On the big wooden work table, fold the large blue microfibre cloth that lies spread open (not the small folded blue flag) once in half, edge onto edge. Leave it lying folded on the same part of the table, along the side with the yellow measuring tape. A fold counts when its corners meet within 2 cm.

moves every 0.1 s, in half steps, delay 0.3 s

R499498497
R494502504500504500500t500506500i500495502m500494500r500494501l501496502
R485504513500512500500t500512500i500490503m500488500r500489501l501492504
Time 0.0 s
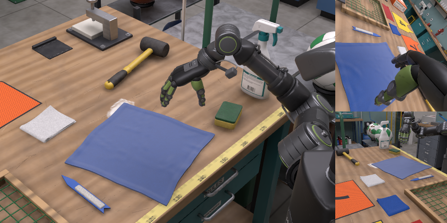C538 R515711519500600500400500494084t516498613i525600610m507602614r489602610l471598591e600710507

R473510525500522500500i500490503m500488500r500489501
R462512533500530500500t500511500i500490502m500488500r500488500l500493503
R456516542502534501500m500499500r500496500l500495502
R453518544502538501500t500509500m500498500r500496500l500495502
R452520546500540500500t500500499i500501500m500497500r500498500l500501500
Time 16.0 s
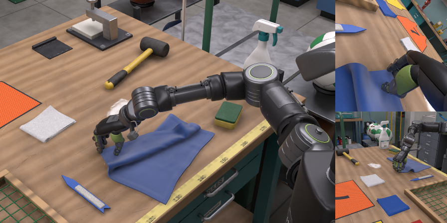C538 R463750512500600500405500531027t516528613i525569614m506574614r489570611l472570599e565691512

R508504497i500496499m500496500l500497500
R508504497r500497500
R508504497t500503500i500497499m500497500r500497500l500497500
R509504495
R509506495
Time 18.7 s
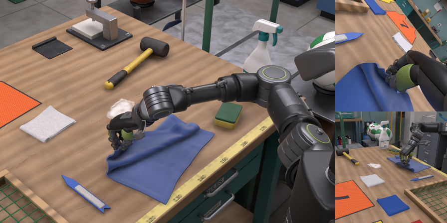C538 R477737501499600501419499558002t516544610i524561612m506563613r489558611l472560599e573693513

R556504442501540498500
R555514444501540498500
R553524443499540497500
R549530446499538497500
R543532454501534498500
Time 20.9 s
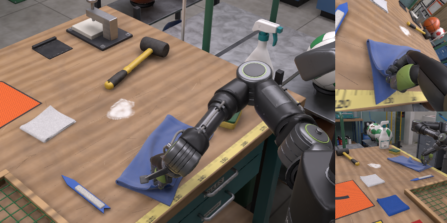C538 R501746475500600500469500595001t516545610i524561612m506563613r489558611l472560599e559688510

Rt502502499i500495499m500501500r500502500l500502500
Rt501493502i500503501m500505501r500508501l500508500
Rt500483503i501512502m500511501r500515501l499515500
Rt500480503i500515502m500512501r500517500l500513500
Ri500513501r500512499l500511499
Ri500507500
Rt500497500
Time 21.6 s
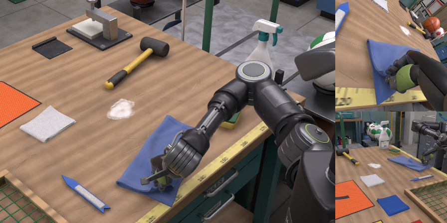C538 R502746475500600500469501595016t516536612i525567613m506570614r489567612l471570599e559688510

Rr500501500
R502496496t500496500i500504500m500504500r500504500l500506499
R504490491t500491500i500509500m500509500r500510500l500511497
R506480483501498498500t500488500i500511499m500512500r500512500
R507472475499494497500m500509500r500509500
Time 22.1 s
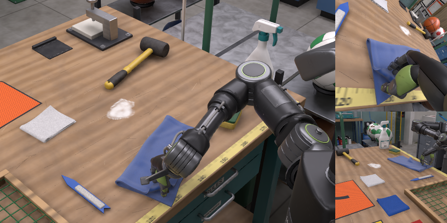C538 R502746475500600500469501595036t516524613i525576614m506576614r489576611l472575599e559688510

R510462469499488493500l499506498
R512450466498478490500
R510440465498472486500
R510436465498468486500
R509438471498470486500l500503499
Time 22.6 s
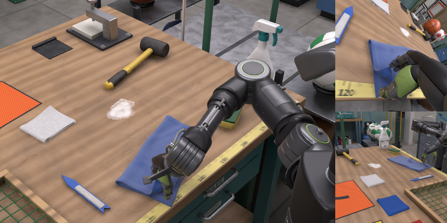C538 R503739470504600499464502593059t516512613i525587613m506588614r489588611l472584597e557685509

R506444477497474488500
R505454485498480490500
R503466488499484493500
R502478492498490495500
hold
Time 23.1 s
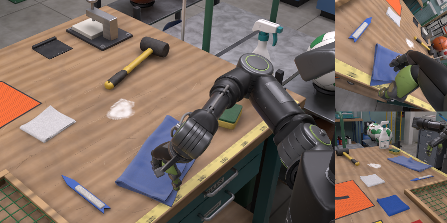C538 R506724462516599499441510580060t516512613i525588613m506588614r489589611l472587596e557681508

hold
hold
hold
hold
hold
R499500497
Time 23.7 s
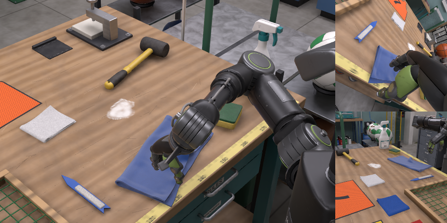C538 R506721462518598499438512578060t516512613i525588613m506588614r489589611l472588596e557680508

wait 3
R496500509502506501500t500494500i500506499m500507500r500506500l500505498
R487502523504514502500t500488500i500511497m500512500r500509500l499509496
R479506536503524504500t500487500i500512497m500512500r500510500
R473508543503528504500m500509500l499506497
R469510547504532506500e497514501
R467510551504536506500r500503499
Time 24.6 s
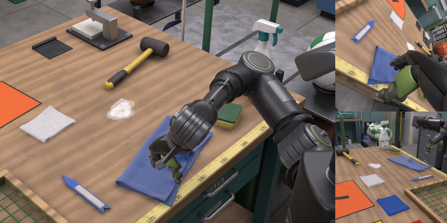C538 R504721465517599499443510582074t516505613i525594611m506596615r489596611l471593593e557680508

R467512553504536506500
R467514553504536506500
R467516553506536507500
R467516551506536507500
R467518551506536507500
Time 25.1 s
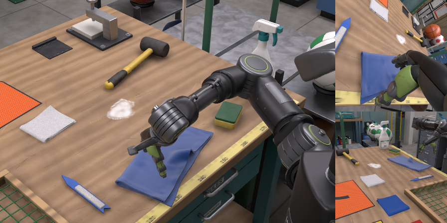C538 R496724478512599497469507595084t516498613i525601610m507603615r489602610l471597591e556682508

R469522552504536506500
R469522552504536506500
R470524550504536506500
R469528547506536507500
R471530544506534507500
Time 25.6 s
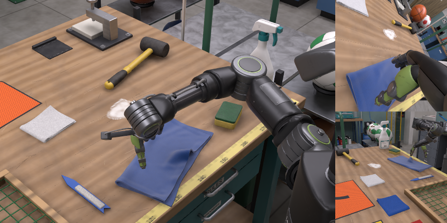C538 R487730493506600497504502600084t516498613i525601610m507603615r489602610l471597591e552682506

R475532539505532504500
R481530531503526504500
R489526519503520504500
R495520511503514504500
R498510504503508504500
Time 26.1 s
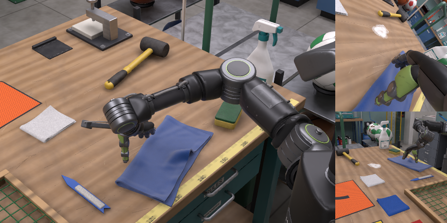C538 R480737503502600499530500595084t516498613i525601610m507603615r489602610l471597591e545683502

hold
hold
hold
hold
hold
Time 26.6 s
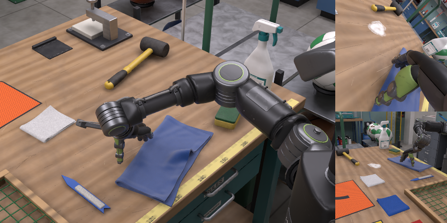C538 R478741506500600501538499592084t516498613i525601610m507603615r489602610l471597591e543683501

R504496497
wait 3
R506506496498500499500
R512514492
R518518491
R518514491499500502500e511510510
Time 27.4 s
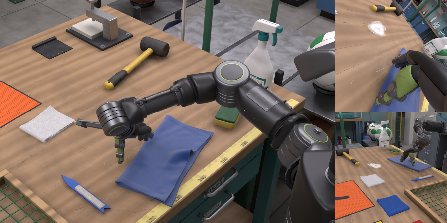C538 R479741505500600501538499592084t516498613i525601610m507603615r489602610l471597591e544683501

R517510492e511510510
R516508494e509512509
R514508493e508506506
R515508492
R514508493
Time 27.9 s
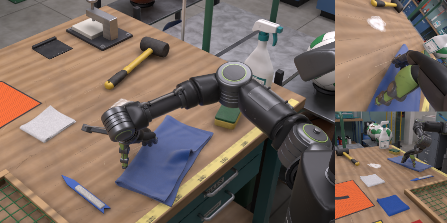C538 R482745504500600500538500592084t516498613i525601610m507603615r489602610l471597591e546686503

R514508493
hold
hold
hold
hold
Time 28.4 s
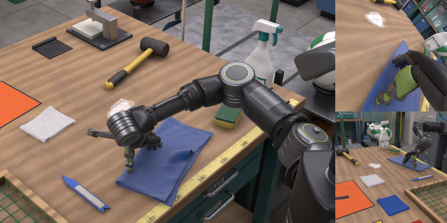C538 R486747503500600500538500592084t516498613i525601610m507603615r489602610l471597591e548686504

R501488498e498492499
R501472498e500474500
R502454496e500458500
R502444496e500452500
R503446499e500454500
R501450498e500456500
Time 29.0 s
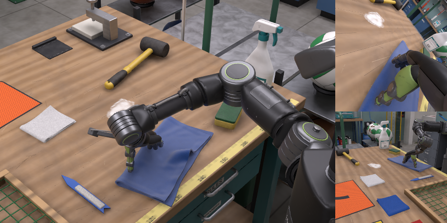C538 R486744503500600500538500592084t516498613i525601610m507603615r489602610l471597591e548682504

R501454498e500458500
R501462498e498460499
R501478498e498470499
hold
hold
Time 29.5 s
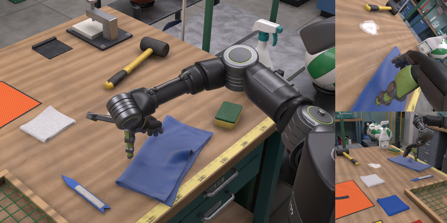C538 R486731502500600500538500592084t516498613i525601610m507603615r489602610l471597591e548671504

hold
hold
hold
R508498488502492501500t500505500i500496501m500495499r500496501l501497502
R514498480503484499500t500511500i500491502m500489499r500491501l501493503
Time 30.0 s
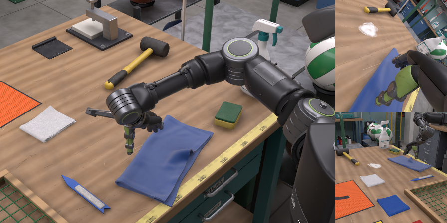C538 R486730502500600500538500592084t516498613i525601610m507603615r489602610l471597591e548669504

R519500469504476500500t500512500i500490503m500489500r500488501l501492504
R522500462504470500500t500512500m500488500r500487500l501493503
R527504455506466501500t500511500i500496501m500487500r500488500l500495502
R528506454506462501500t500510500i500492501m500489500r500495500l500492503
R528510454506462501500t500503500i500490501m500495500r500495500l500493502
